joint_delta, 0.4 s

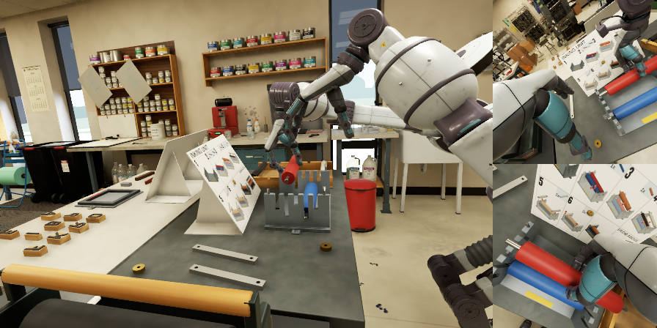R joints 135 1 -80 68 89 -101 66, 751 216 155, -52 -1 -86, 86 0 -52, 37, tips 22 29 153, 31 86 154, 6 87 154. L joints 111 70 -30 111 79 -105 30, 642 450 298, 0 0 -100, -100 0 0, 119, tips 21 14 152, 30 -130 154, 6 -130 154. Torso joints 281. Base. Camera 615 1222 401, 28 -93 -22, -96 -27 -8

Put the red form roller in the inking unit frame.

R505465479446530512488485t503532491i499478493m500488496 L506499501499502497500500 T497 B500500500
